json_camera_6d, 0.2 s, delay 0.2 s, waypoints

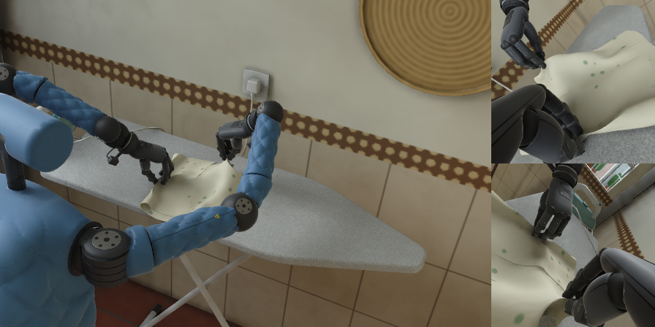R -50 -23 1728, -8 71 70, -88 -37 28, 0, tips 15 42 122, 24 55 126, 6 49 123, -13 48 121. L -251 46 1733, 8 76 64, -98 18 -9, 5, tips 17 -37 124, 24 -57 125, 6 -59 125, -13 -56 121. Camera 1930, 7 -82 -56
{"right": {"position": [-0.050, -0.023, 1.728], "rotation": [-0.460, 0.598, -0.656, -0.885, -0.374, 0.279], "gripper": 0.000, "thumb": [0.015, 0.042, 0.122], "index": [0.024, 0.055, 0.126], "middle": [0.006, 0.049, 0.123], "ring": [-0.013, 0.048, 0.121]}, "left": {"position": [-0.251, 0.046, 1.733], "rotation": [0.188, 0.622, -0.760, -0.979, 0.184, -0.091], "gripper": 0.005, "thumb": [0.017, -0.037, 0.124], "index": [0.024, -0.057, 0.125], "middle": [0.006, -0.059, 0.125], "ring": [-0.013, -0.056, 0.121]}}

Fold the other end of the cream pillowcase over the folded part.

{"right": {"position": [-0.049, -0.023, 1.728], "rotation": [-0.469, 0.594, -0.654, -0.879, -0.385, 0.281], "gripper": 0.000, "thumb": [0.020, 0.066, 0.111], "index": [0.022, 0.034, 0.117], "middle": [0.006, 0.044, 0.121], "ring": [-0.013, 0.049, 0.121]}, "left": {"position": [-0.250, 0.046, 1.732], "rotation": [0.174, 0.626, -0.761, -0.982, 0.168, -0.086], "gripper": 0.001, "thumb": [0.016, -0.045, 0.123], "index": [0.023, -0.047, 0.124], "middle": [0.006, -0.051, 0.124], "ring": [-0.013, -0.048, 0.121]}}
